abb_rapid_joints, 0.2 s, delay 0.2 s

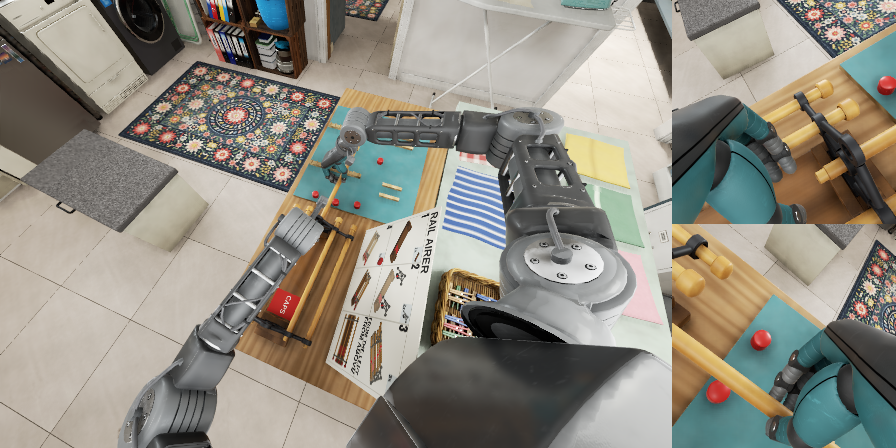R joints 55 71 -70 97 77 -59 1, 502 -399 950, -30 -12 -95, 86 38 -32, 10, tips 15 35 124, 24 60 125, 7 59 125, -10 43 56. L joints 55 0 -78 92 35 -92 104, 421 -173 976, -24 -31 -92, -92 -24 32, 28, tips 15 -25 124, 23 -68 125, 6 -69 126, -10 -40 66. Torso joints 446. Base. Camera 200 -45 1588, 28 -31 -91, -74 -67 0
T_ROB_R: MoveAbsJ [54.6,71.3,-70.3,96.8,77.3,-59.2,1.2], vmax, fine, tool0;
T_ROB_R: g_MoveTo 9.6;
T_ROB_R: Set_thumb [15.3,34.9,124.1];
T_ROB_R: Set_index [23.7,60.3,125.1];
T_ROB_R: Set_middle [7.0,58.7,125.4];
T_ROB_R: Set_ring [-10.0,43.0,55.8];
T_ROB_L: MoveAbsJ [55.4,0.4,-78.5,92.0,34.9,-92.0,103.6], vmax, fine, tool0;
T_ROB_L: g_MoveTo 28.2;
T_ROB_L: Set_thumb [15.0,-25.0,124.1];
T_ROB_L: Set_index [23.2,-67.7,125.1];
T_ROB_L: Set_middle [6.4,-68.7,125.6];
T_ROB_L: Set_ring [-9.9,-40.4,65.9];
Set_torso [446.3];
Set_base [0.0,0.0,0.0];

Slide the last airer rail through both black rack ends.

T_ROB_R: MoveAbsJ [54.7,69.9,-72.2,106.6,70.2,-60.6,14.0], vmax, fine, tool0;
T_ROB_R: g_MoveTo 0.0;
T_ROB_R: Set_thumb [16.7,54.0,117.0];
T_ROB_R: Set_index [22.6,53.0,122.8];
T_ROB_R: Set_middle [5.7,48.4,120.5];
T_ROB_L: MoveAbsJ [61.5,-8.0,-91.1,87.2,26.5,-103.1,110.5], vmax, fine, tool0;
T_ROB_L: g_MoveTo 28.7;
T_ROB_L: Set_thumb [15.2,-24.6,124.0];
T_ROB_L: Set_index [23.2,-68.2,125.2];
T_ROB_L: Set_middle [6.4,-69.4,125.3];
T_ROB_L: Set_ring [-9.9,-40.4,66.0];
Set_base [0.2,0.1,0.0];
